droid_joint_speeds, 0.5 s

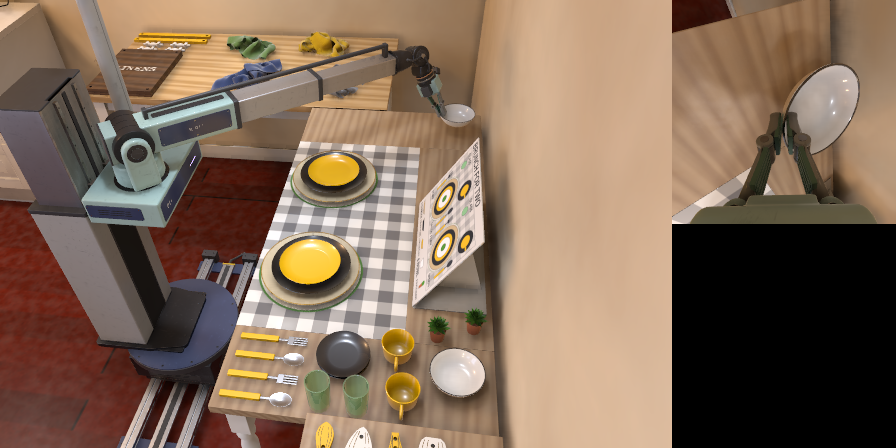R joints -38 88 263 265 -23 -71 -34, 936 578 77, 45 -11 -88, 86 -22 47, 6. Torso joints 599. Camera 855 -1214 1181, -13 72 -68, 99 14 -4

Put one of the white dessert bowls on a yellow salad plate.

[-0.01, 0.02, -0.114, -0.114, -0.03, -0.06, 0.11, 1.00, 0.000]
